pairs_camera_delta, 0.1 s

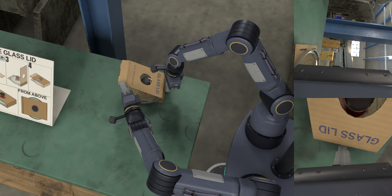R 91 -41 1648, -15 55 82, -21 -83 52, 0. L -102 -56 1550, -33 -79 51, -4 -53 -85, 2. Camera 1394, -1 -53 -85

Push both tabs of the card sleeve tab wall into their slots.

R: position x=-2 y=+0 z=+0 rotation rx=+0.1 ry=-0.4 rz=+0.2 grip=+1 | L: position x=+1 y=+1 z=+3 rotation rx=-0.1 ry=+3.1 rz=-1.3 grip=-1
